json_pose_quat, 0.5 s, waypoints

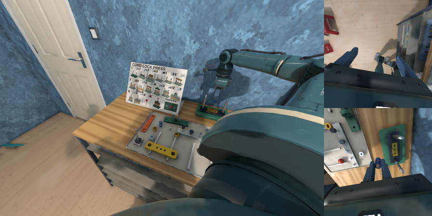R 303 -638 1005, 0 1 -100, 44 -90 -1, 18. L 365 301 1076, 17 3 -98, 17 -99 0, 110. Base. Head -42 38. Camera 93 -58 1356, 58 -53 -62, -67 -74 0
{"right": {"position": [0.303, -0.638, 1.005], "rotation": [0.003, -0.975, -0.224, -0.001], "gripper": 0.018}, "left": {"position": [0.365, 0.301, 1.076], "rotation": [0.008, -0.993, -0.085, -0.086], "gripper": 0.110}, "base": [0.000, 0.000, 0.000], "head": [-0.734, 0.666]}

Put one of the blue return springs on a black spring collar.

{"right": {"position": [0.270, -0.738, 1.017], "rotation": [0.001, -0.975, -0.223, 0.000], "gripper": 0.000}, "head": [-0.732, 0.666]}
